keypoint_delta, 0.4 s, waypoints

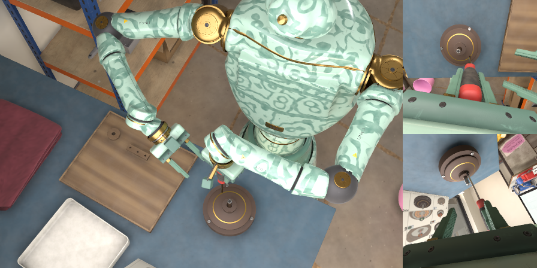R -73 1330 547, 67 55 -50, 69 -20 70, 58. L 11 1314 511, 0 100 0, -75 0 66, 29. Base. Camera 1545, -3 90 44, 100 4 0

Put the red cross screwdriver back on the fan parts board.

R567533479574385502534411534 L573500502503500486500500517 B500500500
